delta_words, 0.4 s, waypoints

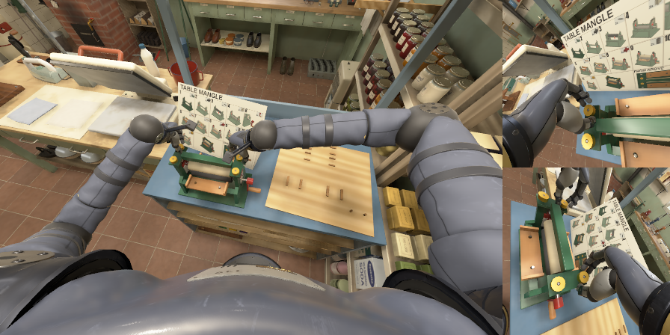R -40 527 367, 0 100 0, -61 0 79, 29, tips 15 24 124, 24 69 125, 7 68 125, -10 40 66, -22 39 59. L -265 526 416, 0 100 0, 22 0 -98, 28, tips 15 -25 124, 24 -68 126, 6 -69 125, -10 -40 66, -21 -39 59. Base. Camera 747, 0 85 52, 100 0 0

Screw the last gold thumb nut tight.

R right 0 close 12t500506500i500493500m500495500r500500500l501501500 L right 0 close 11t500498500i500505500m500506500r500500500l499500499 B500500500
